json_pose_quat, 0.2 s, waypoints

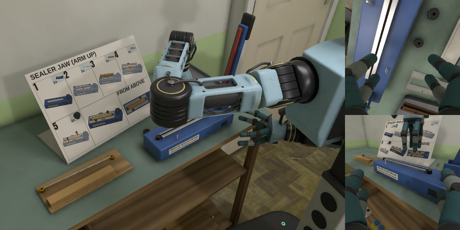R 206 196 92, 56 83 -2, 83 -56 1, 112, tips 19 -66 131, 19 66 131, -19 66 131, -19 -66 131. L 367 362 124, 1 0 -100, 80 59 0, 75, tips 18 46 131, 19 -46 131, -19 -46 131, -19 45 131. Base. Camera -430 750 757, 71 -33 -62, -39 -92 4
{"right": {"position": [0.206, 0.196, 0.092], "rotation": [0.329, -0.627, -0.337, -0.620], "gripper": 0.112, "thumb": [0.019, -0.066, 0.131], "index": [0.019, 0.066, 0.131], "middle": [-0.019, 0.066, 0.131], "ring": [-0.019, -0.066, 0.131]}, "left": {"position": [0.367, 0.362, 0.124], "rotation": [0.003, 0.451, 0.893, 0.001], "gripper": 0.075, "thumb": [0.018, 0.046, 0.131], "index": [0.019, -0.046, 0.131], "middle": [-0.019, -0.046, 0.131], "ring": [-0.019, 0.045, 0.131]}, "base": [0.000, 0.000, 0.000]}

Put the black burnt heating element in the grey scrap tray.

{"right": {"position": [0.205, 0.196, 0.093]}, "left": {"position": [0.345, 0.364, 0.122], "rotation": [0.001, 0.513, 0.858, -0.001], "gripper": 0.087, "thumb": [0.018, 0.054, 0.131], "index": [0.019, -0.053, 0.131], "middle": [-0.019, -0.053, 0.131], "ring": [-0.019, 0.053, 0.131]}}
